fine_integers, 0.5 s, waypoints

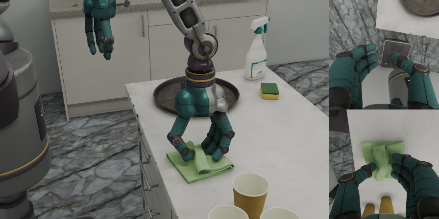R 641 -309 52, 0 0 -100, 99 14 0, 54, tips 0 -42 232, 37 39 234, 0 40 234, -37 38 235. L 433 292 193, 0 0 -100, 15 -99 0, 52, tips 0 42 232, 37 -39 235, 0 -38 234, -37 -39 235. Camera 294 -1330 783, 20 86 -48, 97 -24 -3
64138,-30876,5170,20628,23680,23,5354,0,-4223,23222,3685,3851,23433,0,3961,23433,-3685,3844,23473,43350,29198,19300,31320,2381,32,5188,0,4170,23199,3685,-3883,23466,0,-3848,23449,-3685,-3884,23466

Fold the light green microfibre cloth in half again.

62276,-31228,5314,20628,23682,21,5480,0,-4209,23190,3685,3947,23419,0,4023,23425,-3685,3959,23473,43348,29204,19299,31313,2374,35,5179,0,4192,23230,3685,-3903,23469,0,-3874,23455,-3685,-3843,23493
